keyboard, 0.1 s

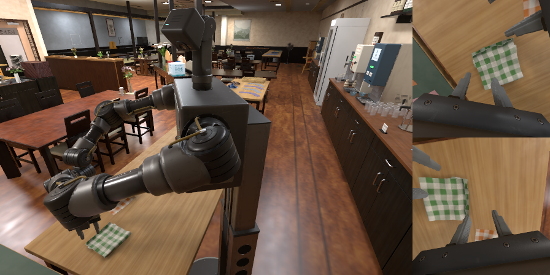R -531 742 697, -5 100 -7, -97 -3 25, 47. L -480 742 583, -2 100 6, 88 -1 48, 46. Base. Camera 841, 0 45 89, 100 0 0

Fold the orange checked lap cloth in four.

R> a7 r1 q1 x4 L> r1 s2 q4 l1 x3
